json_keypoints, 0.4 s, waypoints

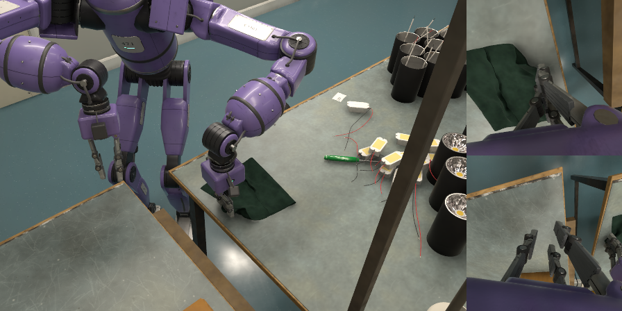R 543 71 159, 24 9 -97, -35 94 0, 30. L 510 366 19, -3 4 -100, 64 -77 -5, 0. Camera 1321 472 965, -73 -8 -68, -11 99 0
{"right": {"points": [513.6, 59.5, 274.8, 551.7, 47.1, 158.9, 534.4, 94.1, 159.0]}, "left": {"points": [514.2, 360.6, 138.7, 516.6, 357.9, 18.4, 503.8, 373.3, 19.4]}}

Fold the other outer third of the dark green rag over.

{"right": {"points": [512.6, 59.1, 275.1, 551.3, 48.5, 159.4, 534.0, 93.9, 159.7]}, "left": {"points": [497.8, 382.1, 154.8, 507.2, 370.8, 35.3, 494.2, 386.5, 34.5]}}
